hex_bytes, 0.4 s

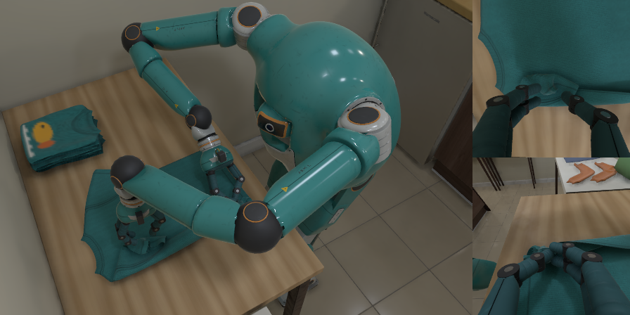R -8 949 656, 39 61 -69, -87 0 -49, 0, tips 0 -5 142, 12 5 144, -12 6 144. L -231 925 534, -4 100 -4, 92 5 38, 31, tips 0 24 146, 12 -23 147, -12 -23 147. Base. Camera 1793, 0 76 64, 100 0 0

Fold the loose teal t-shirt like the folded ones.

800800800800800800FF08008008008008008008008008007F68138947CD9DD79FA6F8008318018007D37FF8007D4801800800800
